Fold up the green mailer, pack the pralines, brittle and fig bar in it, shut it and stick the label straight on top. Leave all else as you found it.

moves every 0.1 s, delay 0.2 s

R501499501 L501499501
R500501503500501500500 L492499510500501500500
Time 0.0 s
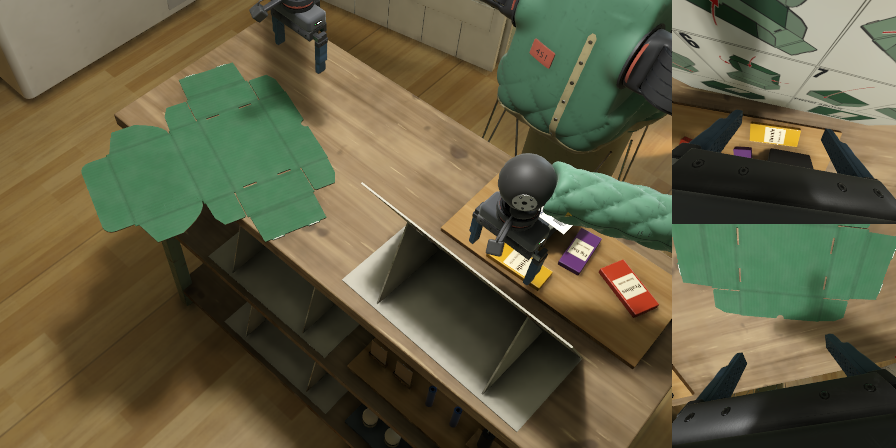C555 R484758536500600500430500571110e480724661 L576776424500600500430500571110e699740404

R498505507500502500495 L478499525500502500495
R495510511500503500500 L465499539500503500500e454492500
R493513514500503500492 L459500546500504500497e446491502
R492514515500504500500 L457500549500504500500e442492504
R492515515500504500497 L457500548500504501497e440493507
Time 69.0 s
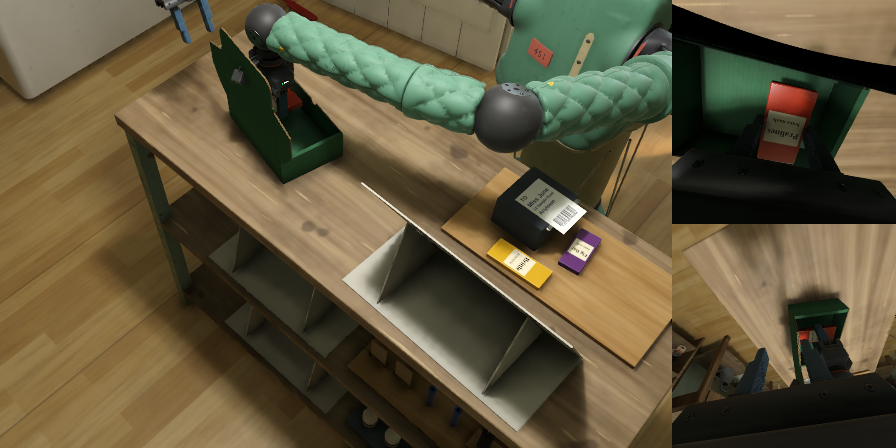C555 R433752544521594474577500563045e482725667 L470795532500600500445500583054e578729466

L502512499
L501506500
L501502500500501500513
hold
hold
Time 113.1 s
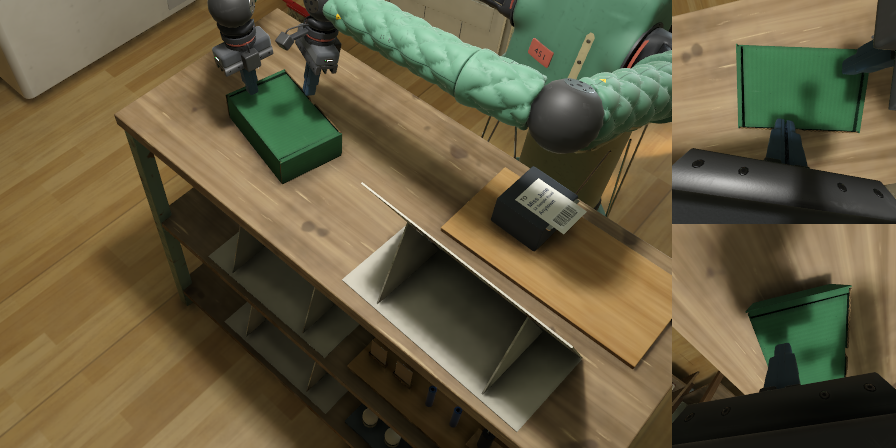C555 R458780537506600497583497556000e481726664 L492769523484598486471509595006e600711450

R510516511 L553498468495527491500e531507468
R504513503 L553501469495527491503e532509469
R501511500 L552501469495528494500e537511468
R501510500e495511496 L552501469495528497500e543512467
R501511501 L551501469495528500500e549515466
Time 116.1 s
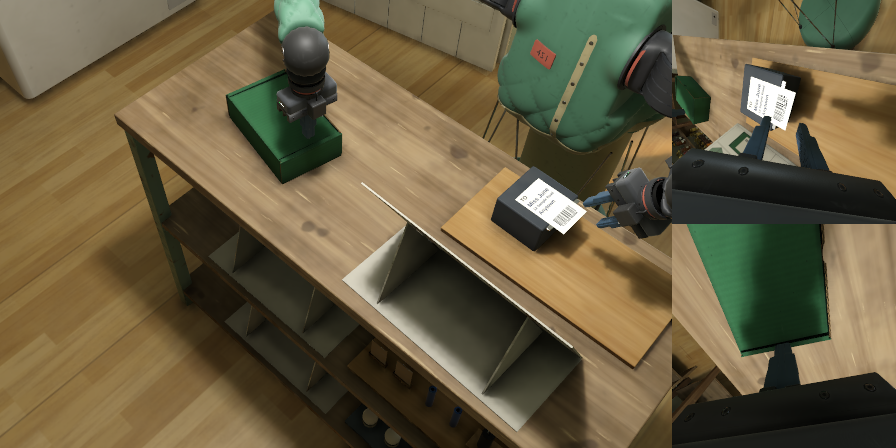C555 R489781503500600500583500556000e479714629 L620771447459582541558558442036e762765423

R499499502 L499499502
R498500503 L498499502
R498500504 L498499502
hold
hold
hold
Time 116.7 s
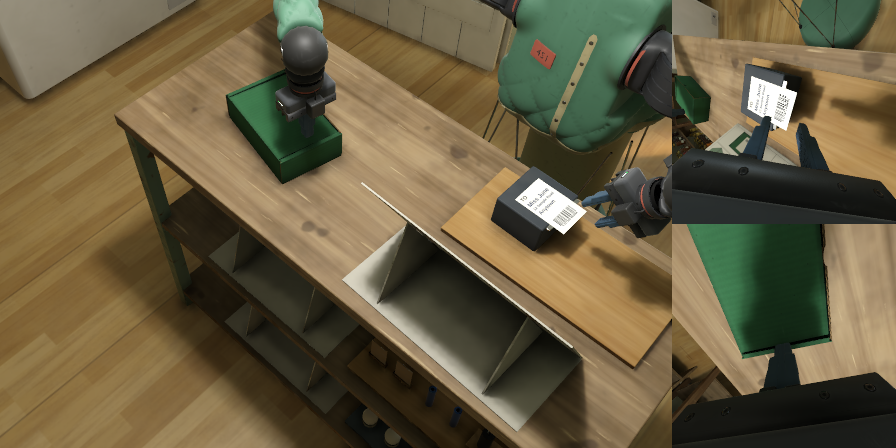C555 R488781504500600500583500556000e479714630 L620771447460582541558557442036e762765422

R501507501500501500500 L497508507
R500515501500502500500 L493518512
R500516501e496505494 L490522513
R500513501e497504494 L489521512
R500510502e497505494 L492516510
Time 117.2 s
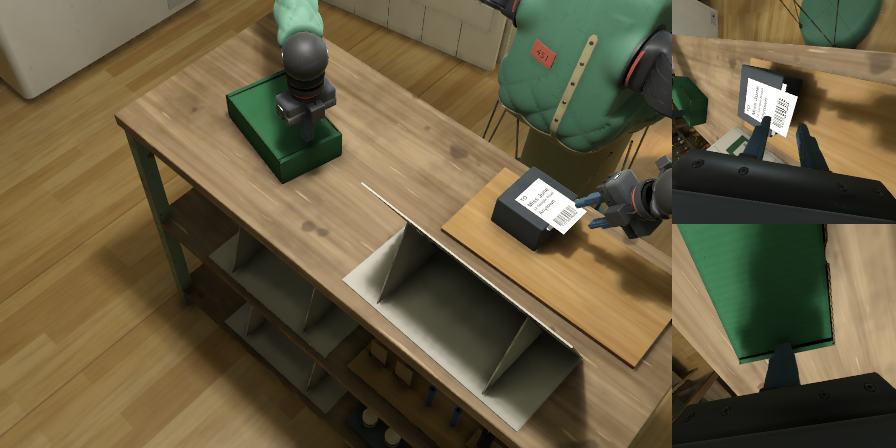C555 R488786504500600501584500554000e478716629 L617778450460582541558557442036e761766422

R500510502e497506495 L494512508
R500511502e497506494 L495505507
R500513502e497506494 L495501506500500500496
R500513502 L496496504
R500511502 L497492502500500500488
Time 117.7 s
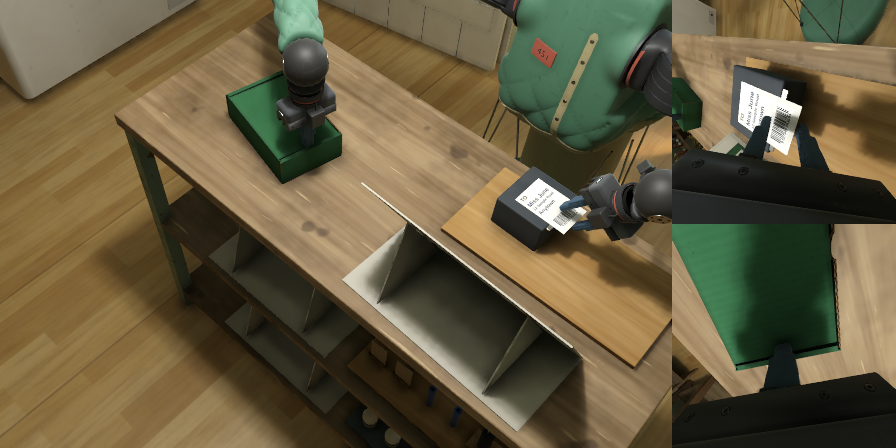C555 R488788504500600499584501554000e477717629 L614784454460582541558558442036e758766420

R500502502 L498491501
R499491502 L498492502500500500488
R490478505501500499500 L499492501
R479467509501500498500e503494504 L500492503499500501488
R466474516504500494500e500501504 L501493504
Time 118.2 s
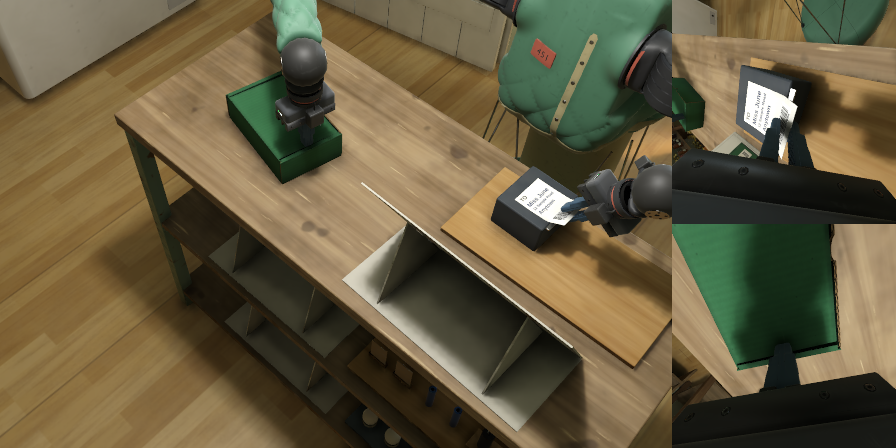C555 R486785504501600501584499554000e478716630 L612781454460582541558557442012e756766419

R455484521507500489500e496509500 L501495503
R449491523508500487500e494513496 L499496502
R448493523508500488500e494512492 L498495502
R448493524508500488500e494511487 L496482505
R451491523508500488500e495510483 L493465509
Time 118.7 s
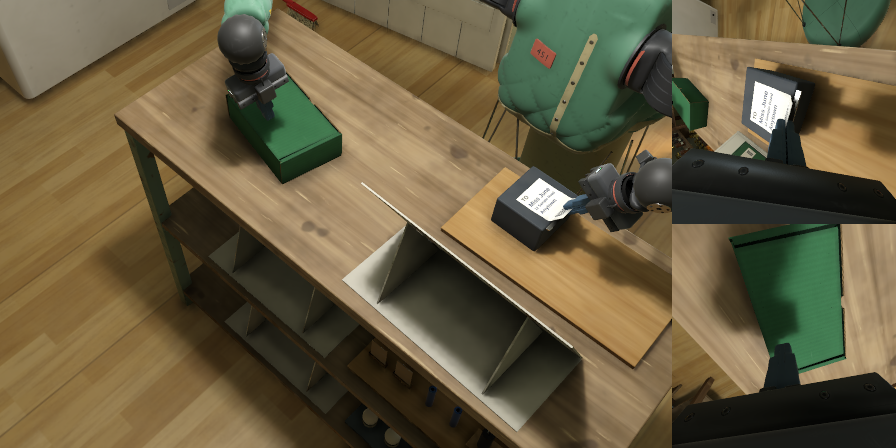C555 R463776514519597512582478553000e477719632 L612778455459582541558557442000e756765419

R459493520507500490500e496509481 L487453514
R468495516505500493500e496507481 L480451516500499500500
R482497509503500497500 L467461520500492500500
L455477524500485500500e446477481
R501498501 L447489526500482500500e442478481
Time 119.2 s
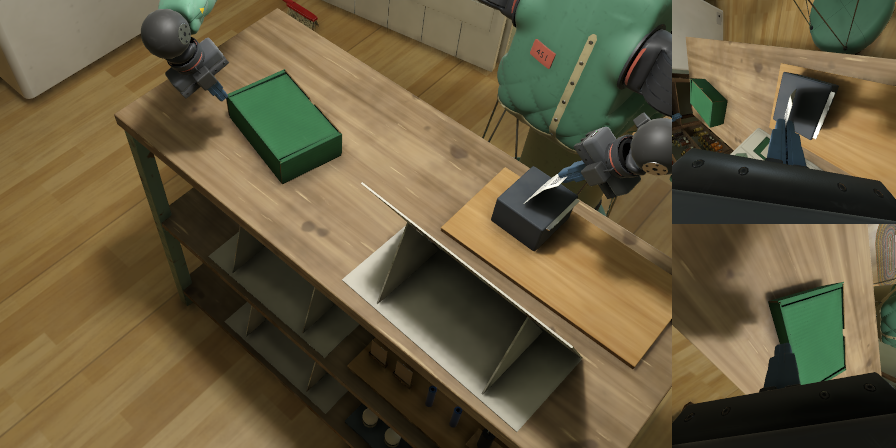C555 R443773523535591521577459549000e475723628 L602757462458582538561557445000e740757411

L445496526501480500500e440478484
L443499526500479501500e437476487
L444500525500480501500e434474492
L446500525500483501500e434476495
L445499525500484501500e430476499
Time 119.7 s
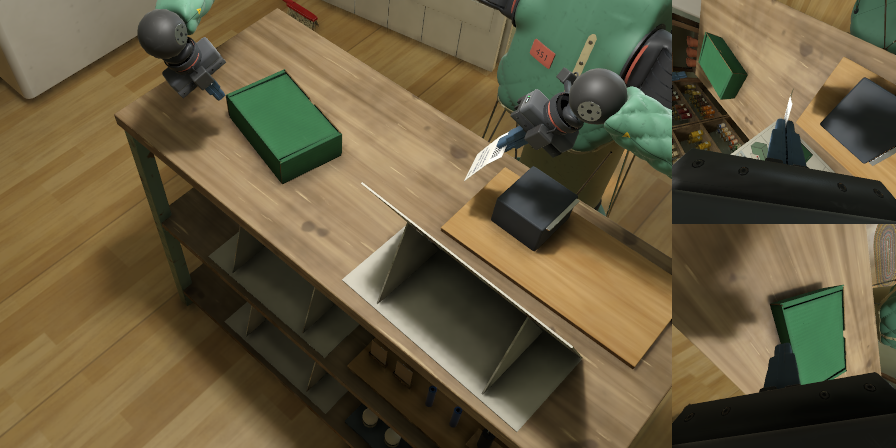C555 R443773523534591522577459550000e475722628 L573755475447582522576557469000e708743404

L446499525500485500500e431475503
L446500525500486500500e429476508
L447499524499486501500e432477512
L447500524499486501500e431479516
L447500524500486501500e432481520
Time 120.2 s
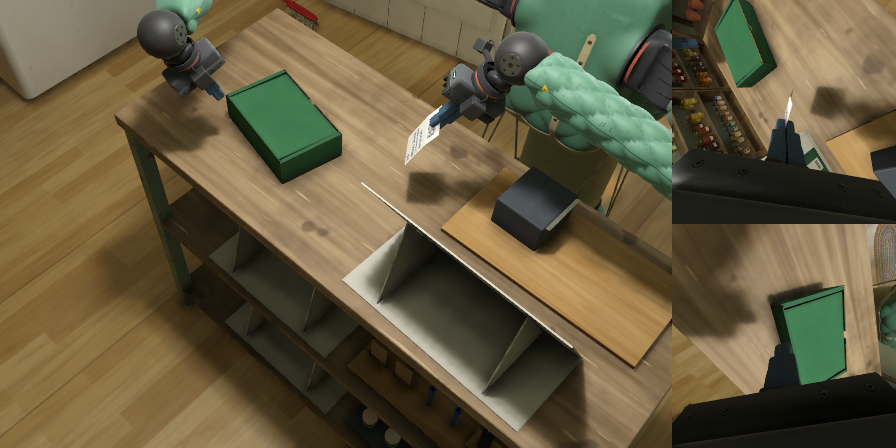C555 R443773523534591522577459550000e475722628 L543755489444582507582557491000e671727408

L447500524500485501500e434482524
L447501524500485501500e434484528
L447501524499485501500e434486532
L448501523499485501500e438489533
L448502524500485501500e438491537
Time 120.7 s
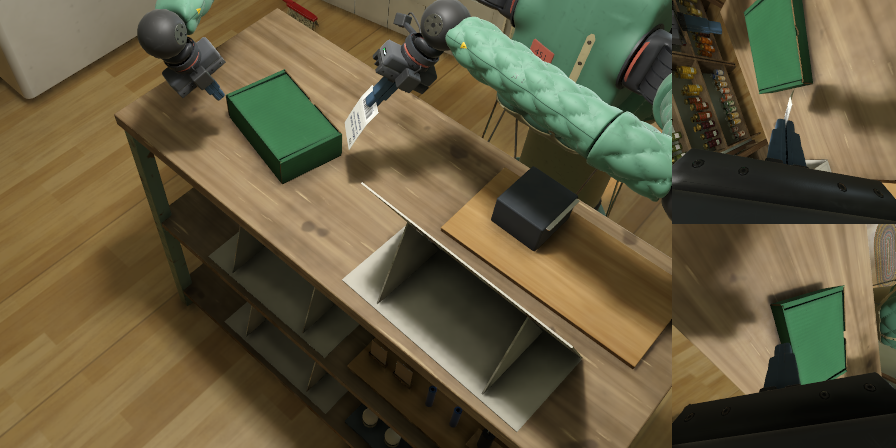C555 R442774523534591522577459550000e475722628 L513756502444582491581557513000e637715422

L448503523500486500500e441494539
L447503523500486500500e441497543
L448503523500486501500e444500545
L450503523499486501500e446503546
L458503519499488501500e454506541
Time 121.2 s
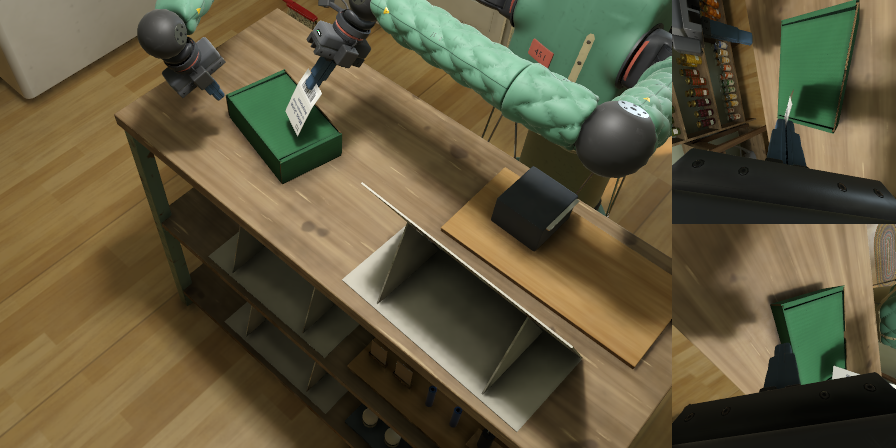C555 R443774523534591522577459550000e475722628 L484758516448582477575557534000e607710444

L466503515500491501500e463507534
L481501507500495501500
L494499502
hold
hold
